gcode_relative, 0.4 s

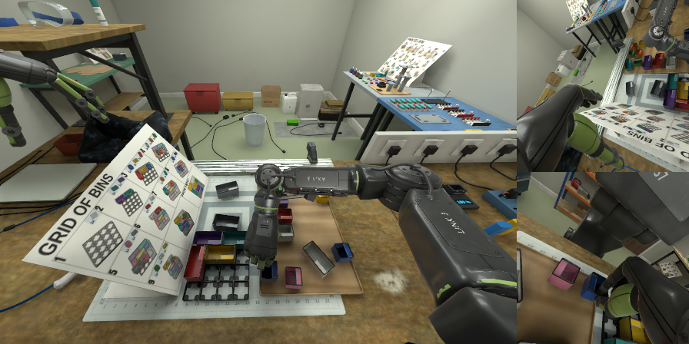R 268 -30 61, -16 3 -99, -97 19 16, 0, tips 15 39 124, 17 52 125, 7 43 71, -10 40 63, -21 39 57. L 397 337 387, 0 0 -100, -69 72 0, 96, tips 15 12 123, 21 -106 124, 4 -106 125, -13 -107 122, -28 -104 102. Base. Camera 106 -1 543, 72 -3 -69, -4 -100 0

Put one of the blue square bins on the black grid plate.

T1 G91 G1 X9.9 Y11.1 Z9.2 A-0.6 B-0.1 C-24.7 S0.0
T1 M100 (middle) 0.0 0.1 -2.4
T1 M100 (ring) 0.1 -0.1 -2.3
T1 M100 (little) 0.4 0.0 -2.3
